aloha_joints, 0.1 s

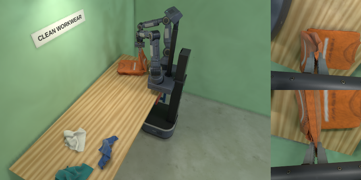R joints -11 14 -10 96 -19 72 -103, 434 -261 1124, 0 0 -100, 93 36 0, 6. L joints -70 37 -32 91 4 71 150, 359 -72 1124, 0 0 -100, 93 36 0, 6. Torso joints 580. Base. Camera -362 1581 2184, 31 -66 -68, -91 -42 -1
[-1.219, 0.640, -0.560, 1.582, 0.067, 1.233, 2.625, 0.06, -0.196, 0.240, -0.172, 1.676, -0.327, 1.257, -1.806, 0.06, 0.580, 0.000, 0.000, 0.000]

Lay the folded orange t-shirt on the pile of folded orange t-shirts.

[-1.156, 0.675, -0.561, 1.568, 0.071, 1.199, 2.572, 0.04, -0.189, 0.321, -0.167, 1.630, -0.320, 1.220, -1.799, 0.04, 0.580, 0.000, 0.000, 0.000]
